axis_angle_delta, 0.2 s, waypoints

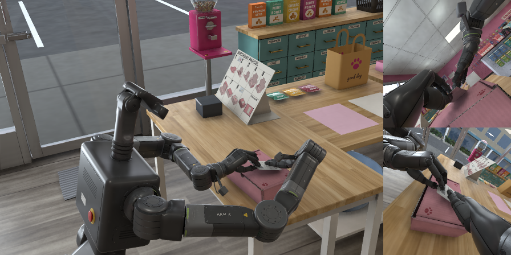R 629 -104 842, -15 13 -98, 26 96 9, 30, tips 55 104 74, 26 144 97, 4 154 102, -17 145 97, -40 123 85. L 587 -13 879, 86 2 -50, -50 11 -86, 0, tips 16 -42 124, 21 -53 125, 4 -52 124, -12 -49 122, -27 -50 109. Base. Camera -228 -1136 1738, 40 80 -45, 88 -47 -5

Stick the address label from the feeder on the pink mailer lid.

right position: 0.1 -0.1 -0.1; rotation: 0.07 0.83 -0.56 1.8; gripper: 3.0; thumb: 0.0 0.0 0.0; index: 0.0 0.0 0.0; middle: 0.0 0.0 0.0; ring: 0.0 0.0 0.0; little: 0.0 0.1 -0.1
left position: 0.0 0.2 -0.1; thumb: 0.1 -0.9 -0.3; index: 0.0 0.6 -0.2; middle: 0.0 0.0 -0.1; ring: 0.0 0.2 -0.1; little: 0.0 0.0 0.0
base: 0.0 0.0 0.0
